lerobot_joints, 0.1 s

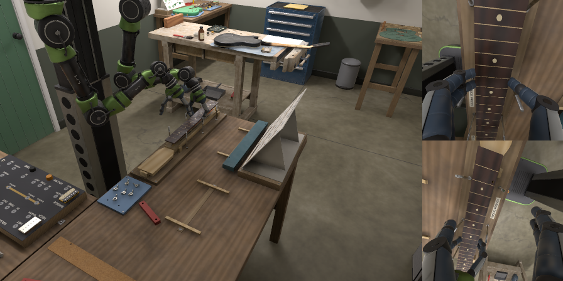R joints -60 5 115 -24 -88 -147, 336 143 1035, 0 0 -100, -93 -37 0, 126, tips 0 -75 146, 12 74 147, -12 74 147. L joints 19 -21 127 14 -68 161, 376 289 954, -1 -4 -100, 100 0 -1, 51, tips 0 34 145, 12 -34 146, -12 -35 147. Torso joints 744. Base. Camera 1113 -941 1787, -38 73 -57, 88 48 2
{"right_j1.pos": -60.5, "right_j2.pos": 5.4, "right_j3.pos": 115.4, "right_j4.pos": -23.5, "right_j5.pos": -87.8, "right_j6.pos": -147.5, "right_grip.pos": 100, "right_thumb_x.pos": 0.0, "right_thumb_y.pos": -74.8, "right_thumb_z.pos": 145.6, "right_index_x.pos": 11.5, "right_index_y.pos": 73.6, "right_index_z.pos": 146.7, "right_middle_x.pos": -11.5, "right_middle_y.pos": 74.1, "right_middle_z.pos": 146.8, "left_j1.pos": 18.5, "left_j2.pos": -21.5, "left_j3.pos": 127.0, "left_j4.pos": 14.2, "left_j5.pos": -68.3, "left_j6.pos": 161.5, "left_grip.pos": 41, "left_thumb_x.pos": 0.0, "left_thumb_y.pos": 34.0, "left_thumb_z.pos": 144.6, "left_index_x.pos": 11.5, "left_index_y.pos": -34.4, "left_index_z.pos": 146.3, "left_middle_x.pos": -11.5, "left_middle_y.pos": -34.5, "left_middle_z.pos": 146.5, "t1.pos": 743.7, "forward.pos": 0.0, "left.pos": 0.0, "turn_left.pos": 0.0}

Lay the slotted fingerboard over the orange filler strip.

{"right_j1.pos": -60.5, "right_j2.pos": 5.4, "right_j3.pos": 115.4, "right_j4.pos": -23.5, "right_j5.pos": -87.8, "right_j6.pos": -147.5, "right_grip.pos": 100, "right_thumb_x.pos": 0.0, "right_thumb_y.pos": -74.8, "right_thumb_z.pos": 145.9, "right_index_x.pos": 11.5, "right_index_y.pos": 73.1, "right_index_z.pos": 147.3, "right_middle_x.pos": -11.5, "right_middle_y.pos": 74.2, "right_middle_z.pos": 146.8, "left_j1.pos": 18.7, "left_j2.pos": -21.4, "left_j3.pos": 126.4, "left_j4.pos": 14.5, "left_j5.pos": -67.8, "left_j6.pos": 161.2, "left_grip.pos": 29, "left_thumb_x.pos": 0.0, "left_thumb_y.pos": 3.2, "left_thumb_z.pos": 134.9, "left_index_x.pos": 11.5, "left_index_y.pos": -6.9, "left_index_z.pos": 138.6, "left_middle_x.pos": -11.5, "left_middle_y.pos": -6.8, "left_middle_z.pos": 138.5, "t1.pos": 743.8, "forward.pos": 0.1, "left.pos": 0.0, "turn_left.pos": 0.0}
